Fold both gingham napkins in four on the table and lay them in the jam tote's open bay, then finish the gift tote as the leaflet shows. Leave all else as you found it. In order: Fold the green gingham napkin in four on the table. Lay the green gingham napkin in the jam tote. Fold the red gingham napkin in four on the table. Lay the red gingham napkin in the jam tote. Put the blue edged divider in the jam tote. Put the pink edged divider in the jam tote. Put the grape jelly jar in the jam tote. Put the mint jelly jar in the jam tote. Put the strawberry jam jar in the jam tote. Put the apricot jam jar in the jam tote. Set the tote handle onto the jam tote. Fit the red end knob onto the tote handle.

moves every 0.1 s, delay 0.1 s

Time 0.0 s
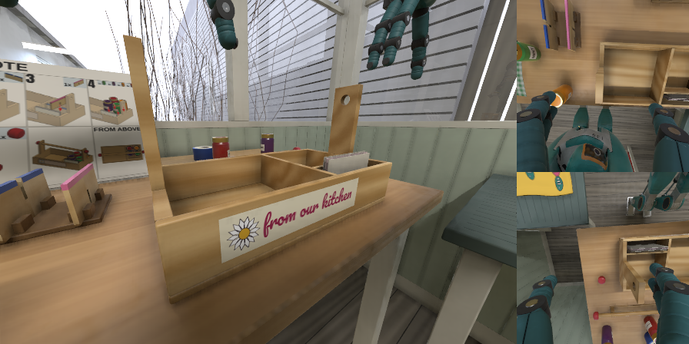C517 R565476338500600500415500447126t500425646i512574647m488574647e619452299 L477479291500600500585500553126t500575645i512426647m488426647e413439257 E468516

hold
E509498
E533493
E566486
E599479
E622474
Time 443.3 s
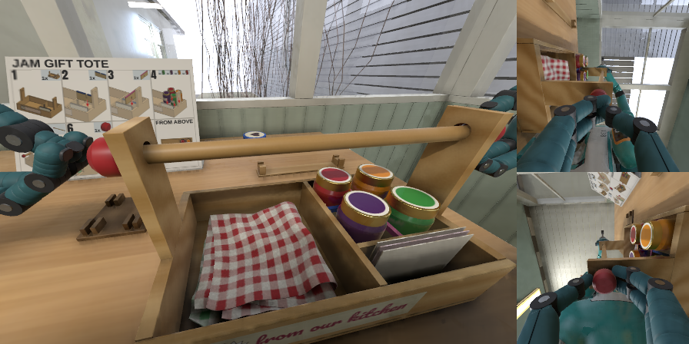C530 R566514299401499483499600501027t500478645i512522646m488522646e637473249 L465513282599501515502400498000t500499641i512502643m488502643e371503208 E490530

hold
hold
R502500500t500496500i500503500m500503500 L499501500t500481487i500515491m500515491
R507501501500500499500 L495503499499500499500t500490493i500507495m500507495
R513501503t500494500i500505500m500505500 L490505499t500503501i500496501m500496501
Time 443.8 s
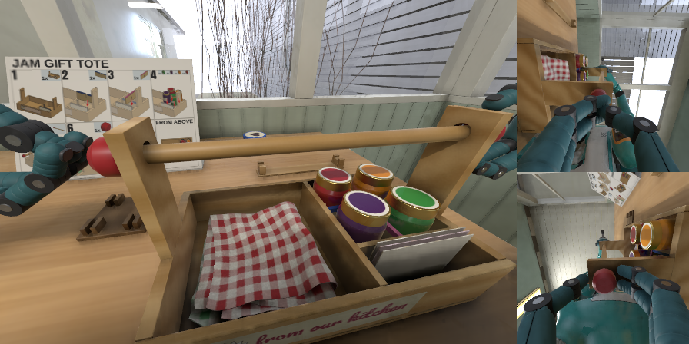C530 R566514299401499483499600501040t500471645i512528646m488529646e637473249 L465513282599501515502400498000t500499641i512502643m488502643e371503208 E490530

R517501503500500499500t500493500i500507500m500507500 L486503498499500500500t500520504i500480503m500480503
R518500503500500498500m500505500 L483500497499500501500t500512504i500488503m500489503
R518498504501500495500t500492500i500508500m500508500 L482499496499500505500t500520505i500482503m500482503
R518496504501500491500t500495500i500505500m500505500 L483497496499500509500t500507502i500493501m500493501
R518492504502500488500t500492500i500509500m500509500 L484492497498500512500t500512500i500488500m500488500
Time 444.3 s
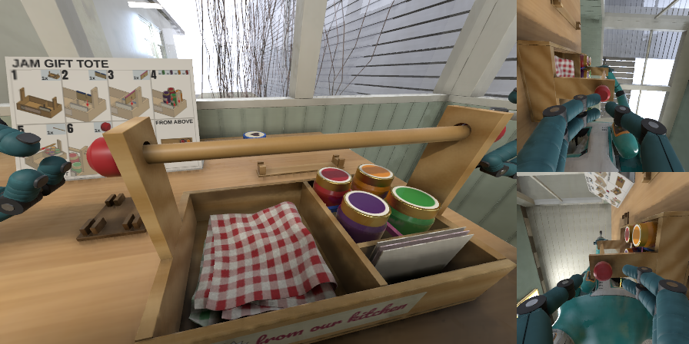C530 R575514301401503483503600502058t500462645i512537646m488536646e638471248 L457514281599504515504400500009t500514645i512487646m488487646e369499204 E490530

R518488503502500487500t500496500i500505500m500505500 L484489497498500513500t500504500i500496500m500496500
R516484503502500486500t500492500i500509500m500509500 L486484498498500514500t500511500i500490500m500489500
R514480503502500486500t500496500i500504500m500504500 L488480498497500514500t500504500i500496500m500495500
R513476503502500486500t500491500i500509500m500509500 L489477499497500514500t500511500i500488500m500488500
R511473502502500487500t500496500i500504500m500504500 L490475499498500513500t500504500i500496500m500496500
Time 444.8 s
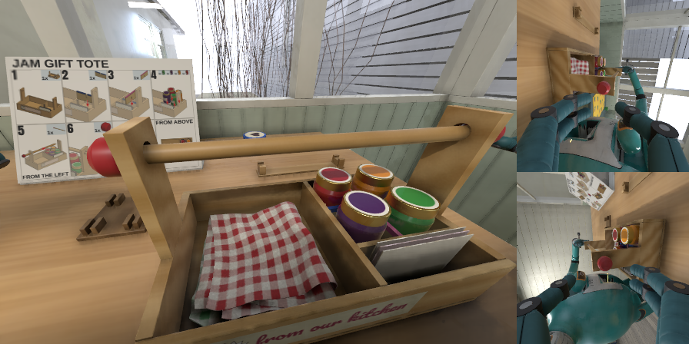C530 R584508303405528484528596505078t500452645i512547646m488547646e639460244 L449507280595529515529404503035t500527645i512475647m488474647e364479203 E490530

R508474502502500488500t500492500i500508500m500508500 L492474500498500512500t500510500i500489500m500490500
R506476502502500490500t500497500i500503500m500503500 L494475500498500510500t500504500i500496500m500496500
R505480502502500492500t500494500i500506500m500506500 L497480500499500508500t500511500i500489500m500489500
R503486501501500494500 L498486500499500506500t500517500i500483500m500483500
R501493501 L499493500t500522500i500478500m500478500
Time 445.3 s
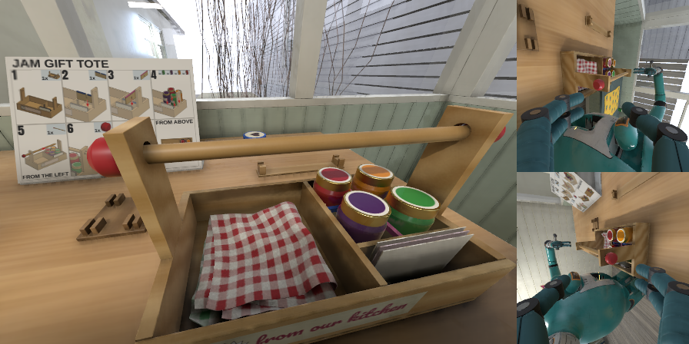C530 R588495304413548486547588508094t500444645i512555646m488555647e638451239 L445495279586549514548413506056t500537646i512464647m488464647e364463202 E490530

hold
R500500500
hold
hold
hold
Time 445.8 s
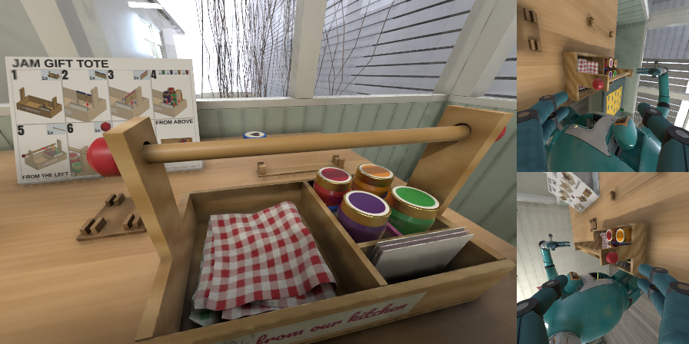C530 R589493304415550486549587508100t500441645i512558646m488558647e638450239 L444493279585551514550414507099t500559646i512443647m488443647e365462203 E490530

R500500501 L500500501
R500500501500499500500
L500500501
hold
hold
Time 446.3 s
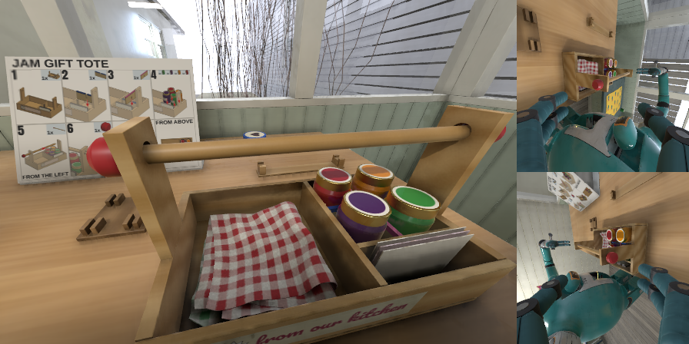C530 R589493304415550485549587508100t500441645i512558646m488558647e638451239 L444493280585551514550414507100t500559646i512442647m488442647e365462203 E490530

hold
hold
hold
hold
hold
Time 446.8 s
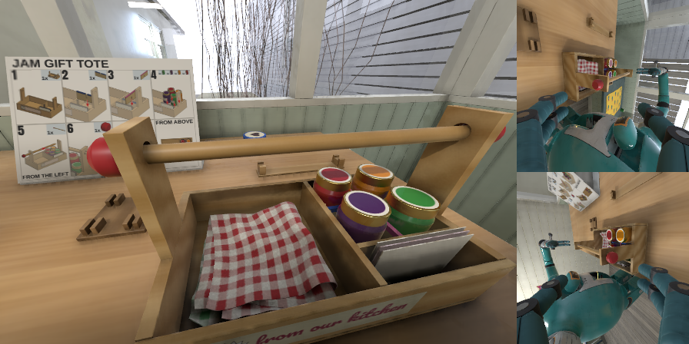C530 R589493304415550485549587509100t500441645i512558646m488558647e638451239 L444493280585551514550414507100t500559646i512442647m488442647e365462203 E490530

hold
hold
hold
hold
hold
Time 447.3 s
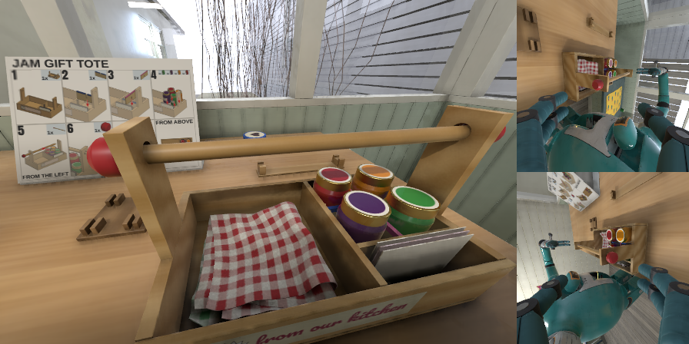C530 R589493304415550485549587509100t500441645i512558646m488558647e638451239 L444493280585551514550414507100t500559646i512442647m488442647e365462203 E490530

done
